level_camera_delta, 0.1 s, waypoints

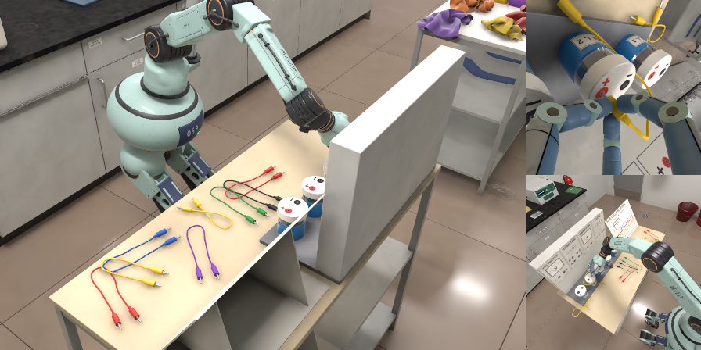R 269 854 1264, 60 68 42, 54 -73 41, 8, tips 0 -10 143, 12 5 144, -12 5 144. Base. Camera 984, 1 61 79, 100 -2 0

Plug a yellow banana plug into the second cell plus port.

R500504499499500502492t500500500i494499498m506499498 B499500500
